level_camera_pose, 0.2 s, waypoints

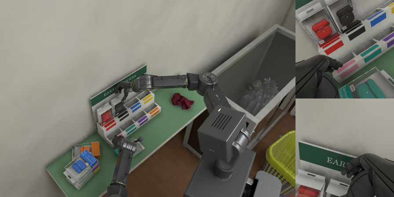R -118 1076 929, -43 88 -20, -56 -9 82, 47, tips 13 10 105, 18 67 105, 3 71 105, -11 67 102, -24 82 89. L -87 1269 746, 18 97 17, 65 1 -76, 81, tips 13 28 92, 17 -97 101, 3 -99 100, -11 -100 96, -24 -97 78. Base. Camera 2207, 2 76 65, 100 -3 0
R470769482457588480444491582047t500500500i500500500m500500500r500500500l500500500 L478817437518597517565501424081t500500500i500500500m500500500r500500500l500500500 B500500500

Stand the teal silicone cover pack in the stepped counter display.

R471765477451581468451505587052t500496500i499506500m500501500r500504500l500503499 L478819437519597516564500424081t500497503i500498498m500501501r500501501l500501501
